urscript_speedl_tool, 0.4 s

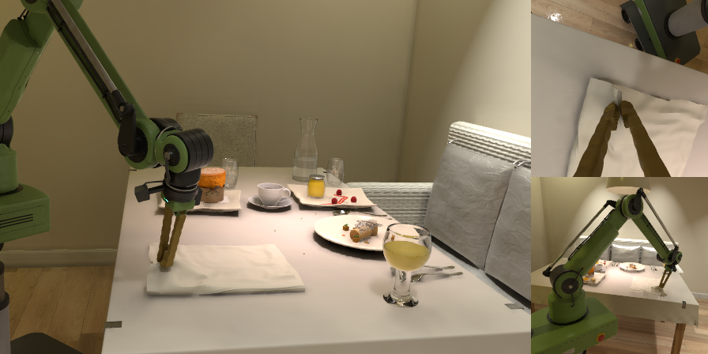R -186 432 1091, -19 95 25, -58 -31 75, 1. Camera 499, 1 22 98, 100 -6 0

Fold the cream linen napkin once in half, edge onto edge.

speedl(in_tool([0.001, -0.018, -0.037, -0.16, -0.02, -0.01]), a=5)
rq_move(241)
